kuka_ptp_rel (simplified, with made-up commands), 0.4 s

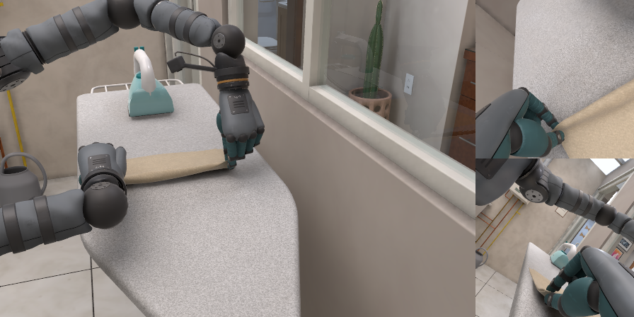R joints 67 6 -73 63 144 -81 -88, 324 140 907, -49 50 -72, -50 51 70, 0, tips 14 39 125, 17 52 126, 6 45 64, -10 43 57, -21 42 52. L joints -57 130 42 70 132 -62 -42, 501 318 909, -19 19 -96, -67 69 27, 0, tips 16 -44 124, 16 -58 125, 6 -45 63, -10 -43 56, -22 -42 51. Torso joints 640. Camera 902 -404 1304, -42 80 -43, 89 46 -1

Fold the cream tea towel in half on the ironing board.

R: GRIP(13.5)
R: SET_thumb({thumb_x -1.1, thumb_y -25.3, thumb_z 2.0})
R: SET_index({index_x -3.9, index_y 26.7, index_z 3.6})
R: SET_middle({middle_x 0.0, middle_y -2.1, middle_z 10.6})
R: SET_ring({ring_x 0.2, ring_y -2.5, ring_z 9.1})
R: SET_little({little_x 0.4, little_y -1.4, little_z 5.2})
L: GRIP(13.1)
L: SET_thumb({thumb_x -2.6, thumb_y 34.4, thumb_z 7.1})
L: SET_index({index_x -4.1, index_y -24.0, index_z 6.5})
L: SET_middle({middle_x 0.1, middle_y 1.4, middle_z 7.1})
L: SET_ring({ring_x 0.3, ring_y 3.5, ring_z 9.4})
L: SET_little({little_x -0.8, little_y 0.2, little_z 4.2})
